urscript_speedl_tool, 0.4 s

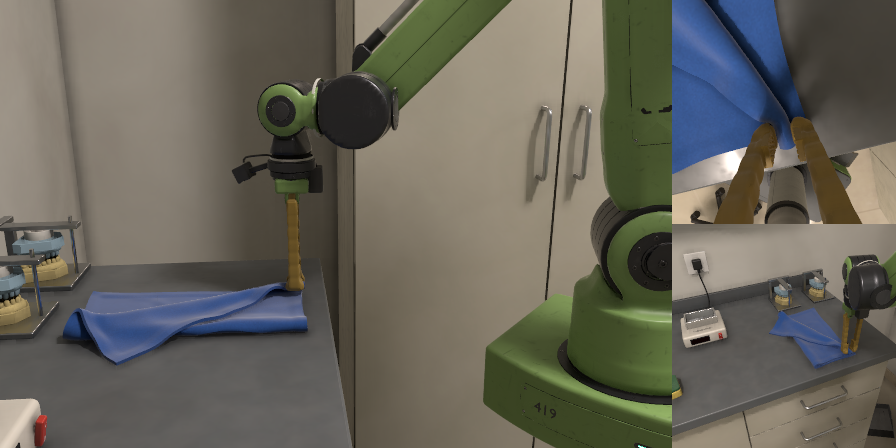R -66 358 935, 0 100 0, -2 0 100, 14. Camera 392, 0 28 96, 100 1 0

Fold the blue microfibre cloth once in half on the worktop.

speedl(in_tool([0.001, 0.074, -0.005, 0.00, 0.00, -0.01]), a=5)
rq_move(218)
